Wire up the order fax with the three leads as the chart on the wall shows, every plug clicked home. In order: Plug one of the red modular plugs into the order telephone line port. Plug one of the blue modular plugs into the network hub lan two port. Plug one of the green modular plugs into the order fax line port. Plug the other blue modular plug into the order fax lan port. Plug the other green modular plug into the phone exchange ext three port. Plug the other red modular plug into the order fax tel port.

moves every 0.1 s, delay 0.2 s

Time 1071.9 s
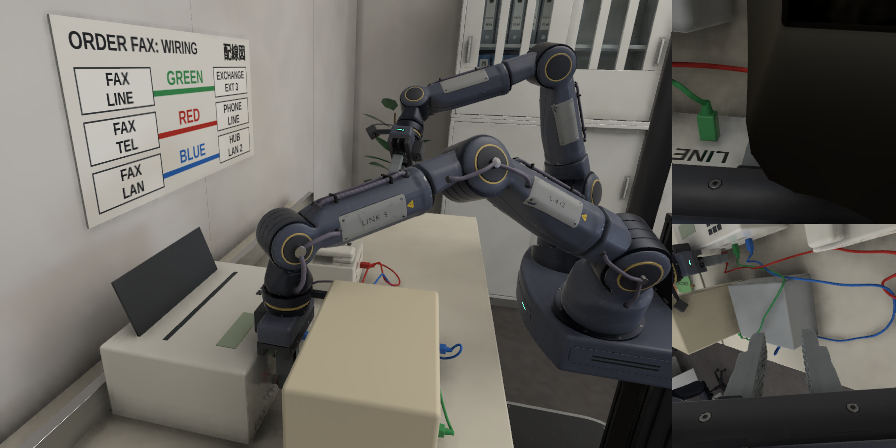C520 R529564474474570434526571565028e620499514 L483614382498600501477501403013e553538415

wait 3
L499499501
L498499502
L497499502
L497499502
L496499502
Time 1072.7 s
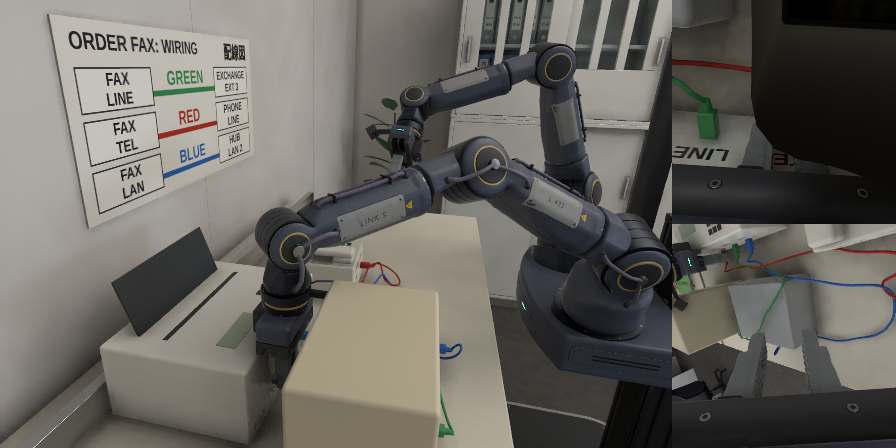C520 R530564474474570434526571565028e620499514 L482614382499600501477501403013e553539415

L495499502
L495498502
L495498502
L494499502
L493499503
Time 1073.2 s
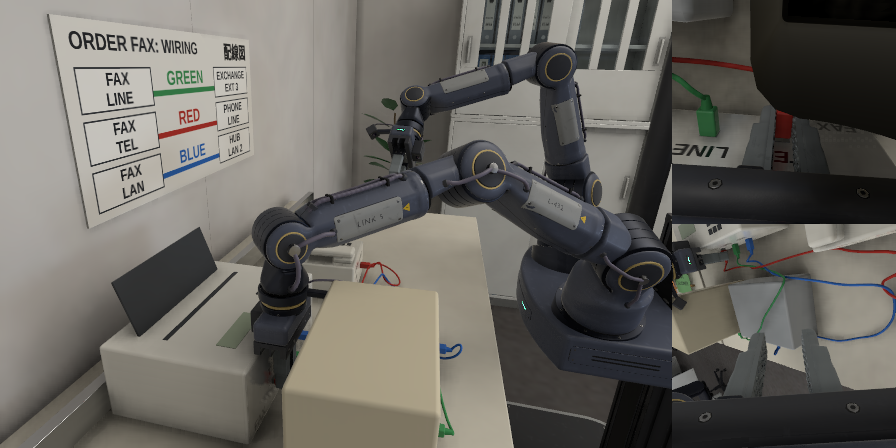C520 R530564474474570434526571565028e620499514 L482614382500600501477501403013e552541414

L494499502
L495499502
L495499502
hold
hold
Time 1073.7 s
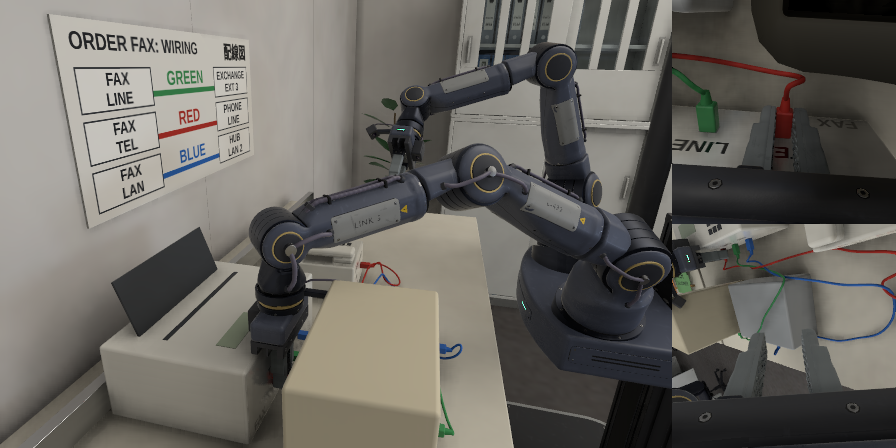C520 R530564474474570434526571565028e620499514 L481614382500600501477501403013e551542414

hold
hold
L494499502
hold
hold
L494499502
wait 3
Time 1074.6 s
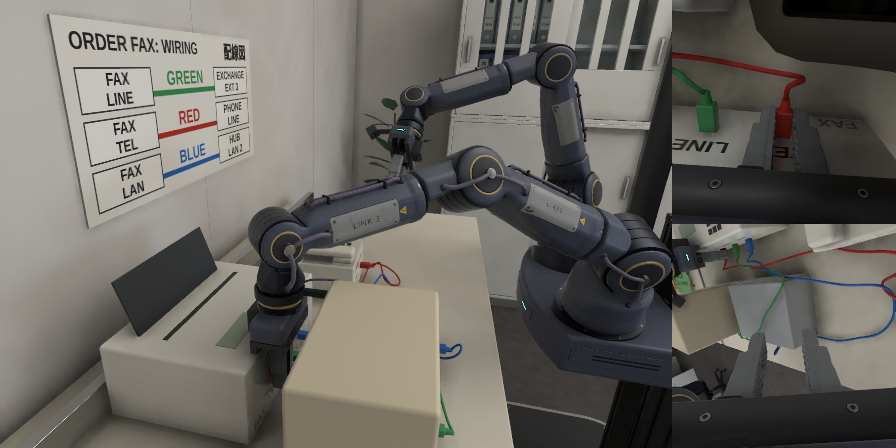C520 R530564474474570434526571565028e620499514 L481614382500600501477501403013e551542413

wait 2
L495499502
L496499502
L497499502
L498499502
L499499502
L500499501
L501499501
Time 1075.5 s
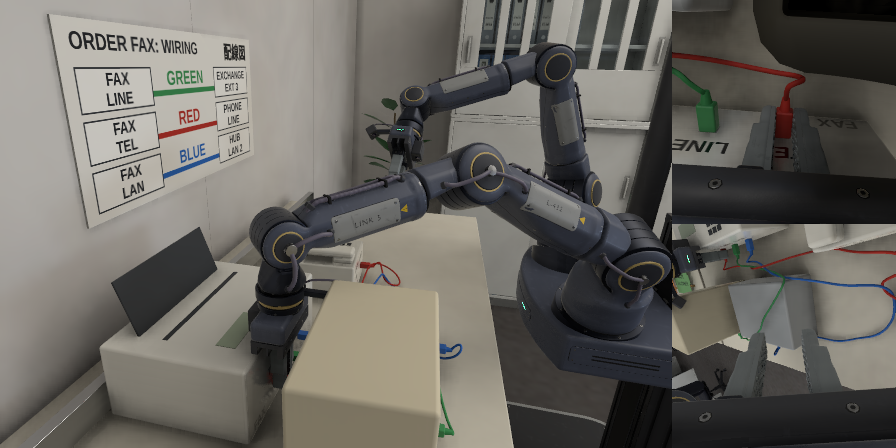C520 R529564474474570434526571565028e620499514 L481614382499600501477501403013e552541414

L502499501
L503499501
hold
hold
L504498500
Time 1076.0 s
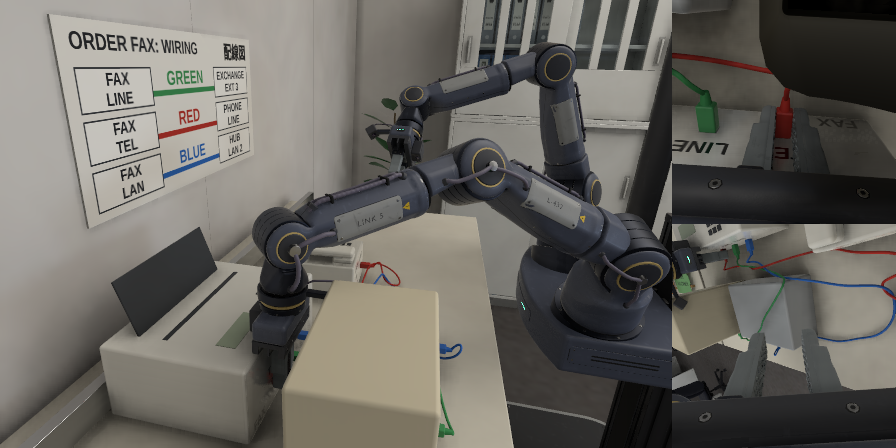C520 R529564474474570434526571565028e620499514 L481614382497600501477500403013e552539415

hold
hold
L504498500500500499515
L503498501
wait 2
L502499500
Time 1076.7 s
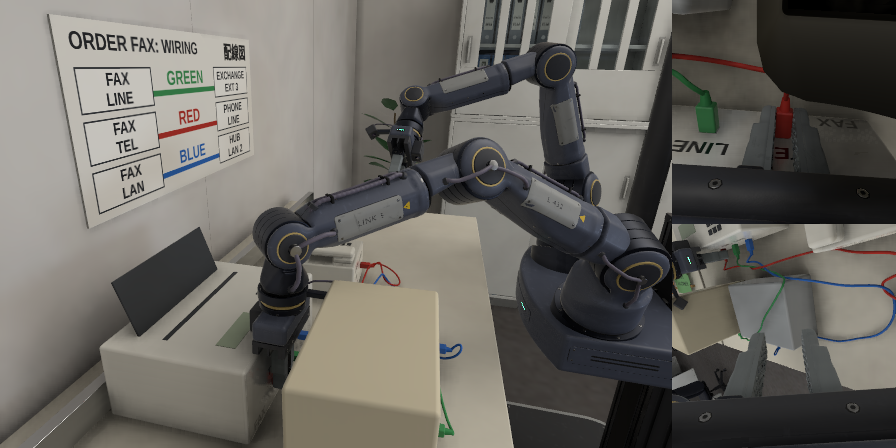C520 R529564474474570434526571565028e620499514 L481614382498600501477501403020e552539415

hold
hold
hold
hold
L501496501
L500494501
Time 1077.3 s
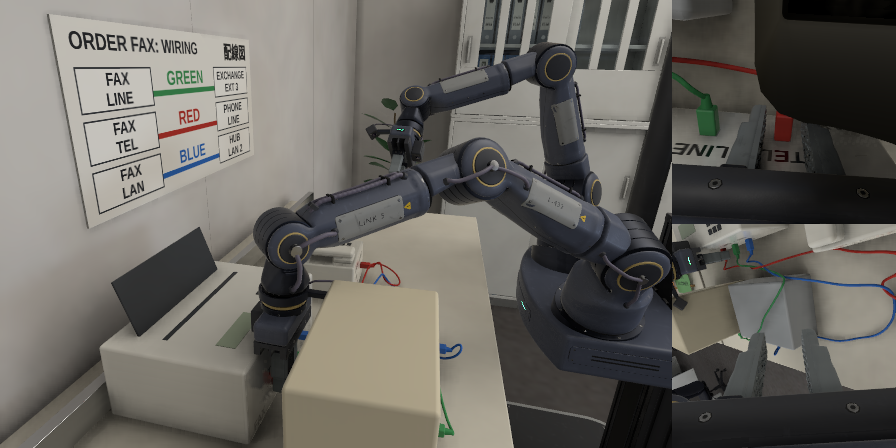C520 R529564474474570434526571565028e620499514 L482614382498600501477501403028e552539414

L500489501
L501485500
L502479501
L502477501
L501475502
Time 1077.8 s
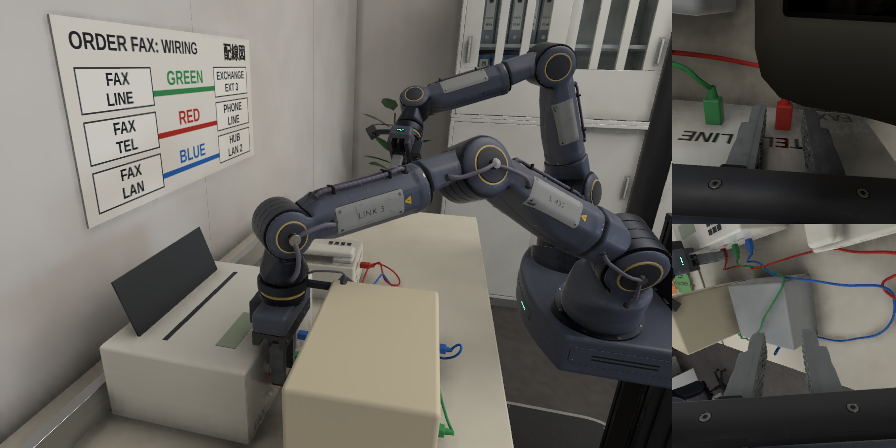C520 R529564474474570434526571565028e620499514 L481608382498600501477501403028e553538414

L501476501
L500475501
R502499501500500500503 L501475501
R503499501 L501476500
R505498502500500500507 L502476501
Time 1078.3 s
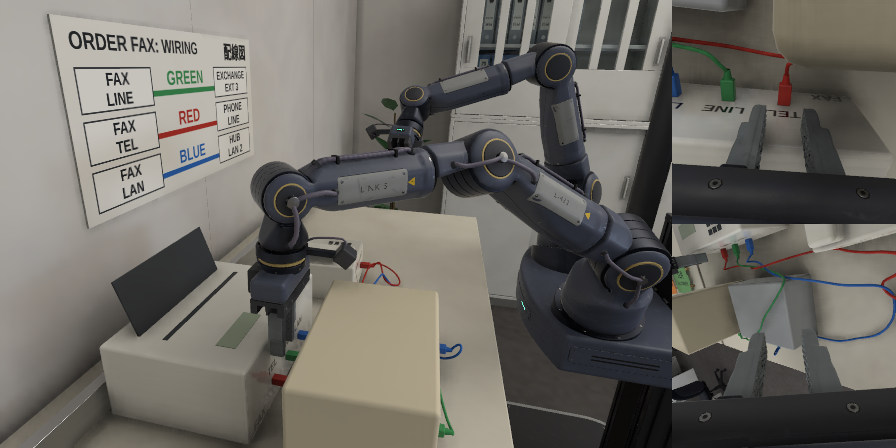C520 R529564474474570434526571565028e620499514 L481596382498600501477501403028e555536413

R507496504 L504479506
R510495506500500500507 L506481514500500501504
R513493508 L509485523
R514492509500500500507 L511488530500500500507e510480525
R514492509 L512491535e511481527
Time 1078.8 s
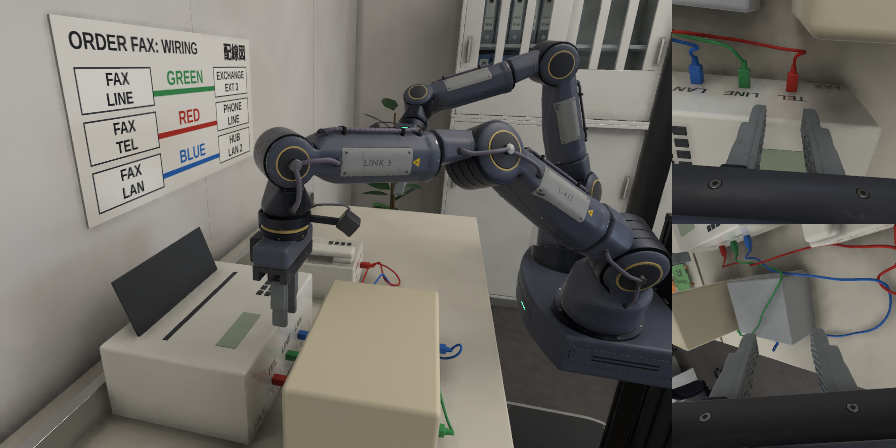C520 R533563476474571434526571565042e624498516 L483586387497600501477501403032e558530415

R513492509500500500507 L512492535500500500503
R515491508e513496505 L512491536
R515491508500500500508 L513489534500500500504
R516491508 L515489534
R515492509500500500505 L518487532500500500506
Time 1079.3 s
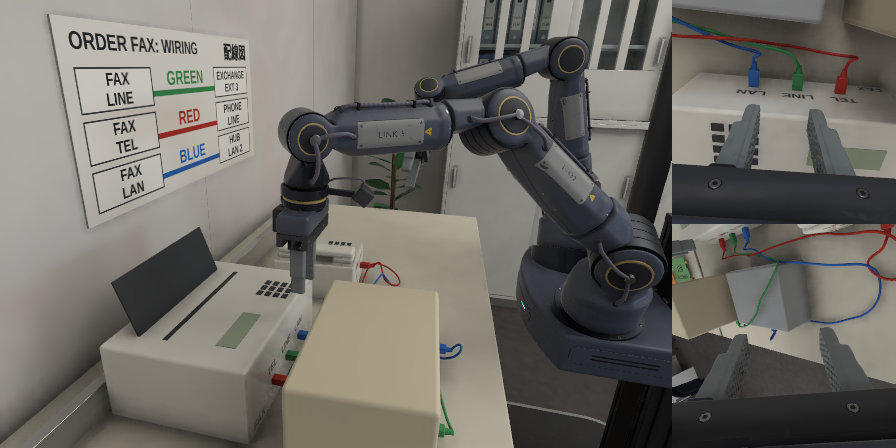C520 R540558480474571434527571565064e631495520 L488582404497600501477501403042e565520428

R513493508 L522486526
R511494506 L527484521500500500505
R508496504 L530484517
R506497504 L531483516500500499506
L530484516
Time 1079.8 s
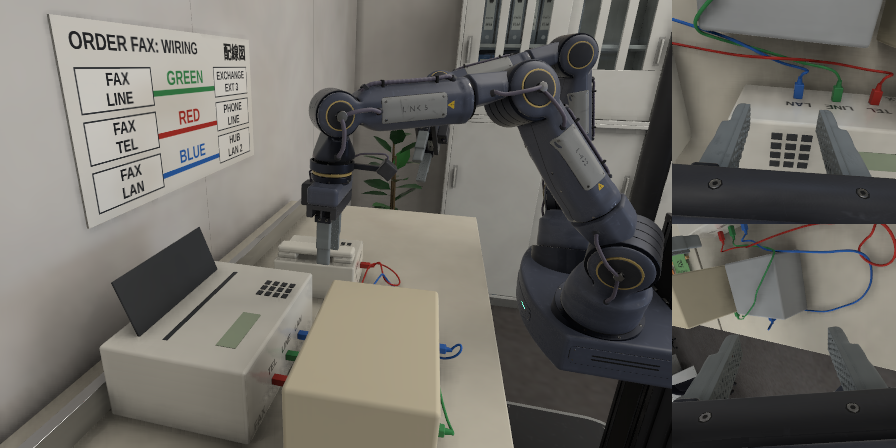C520 R545555484474570434527571565069e637494524 L500575417497600501477501403053e578509434

L531484517500500500506
L531485517
L531485515500500500504
L528486514
L524488512
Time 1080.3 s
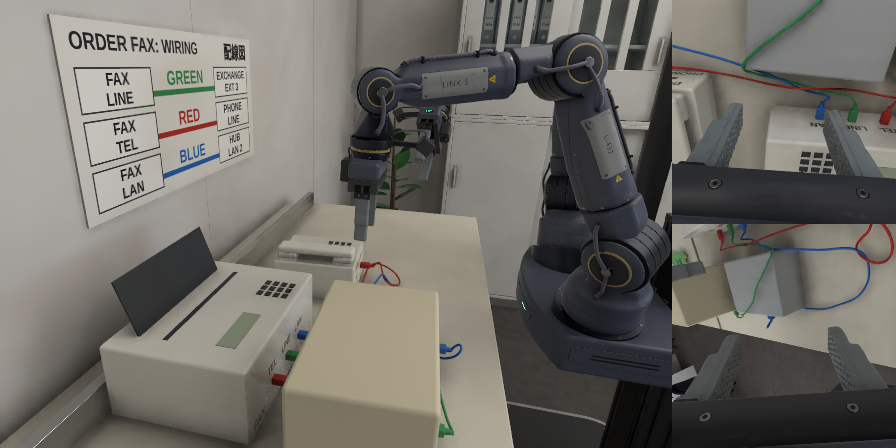C520 R546555484474571434527571565069e637494525 L515567425497600501477501403069e594499433

L517491510
L511494506
L505496503
hold
hold
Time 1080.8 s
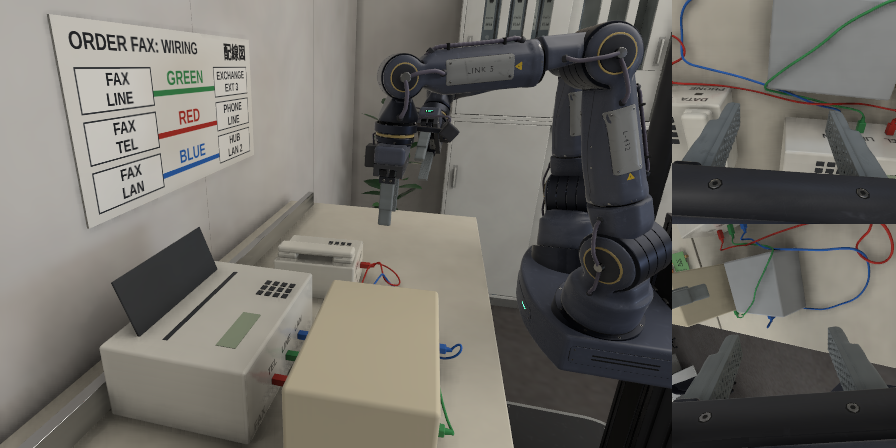C520 R546555484474571434527571565069e637494525 L522563429497600501477501403069e602496431

hold
hold
hold
hold
hold
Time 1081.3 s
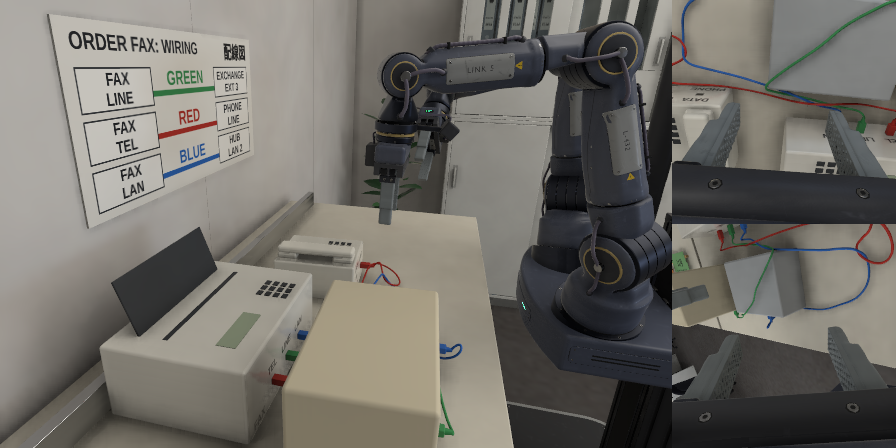C520 R546555484474571434527571565069e637494525 L522563429497600501477501403069e602496432

hold
hold
hold
hold
hold
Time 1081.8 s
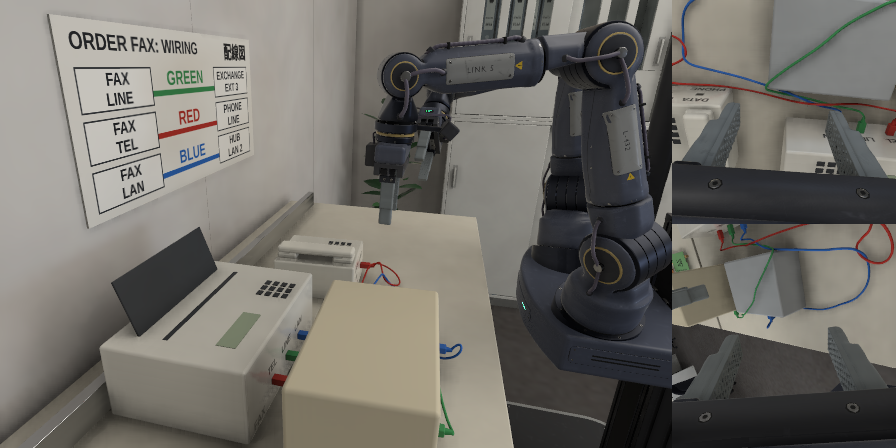C520 R546555484474571434527571565069e637494525 L522563429498600501477501403069e602496432

done
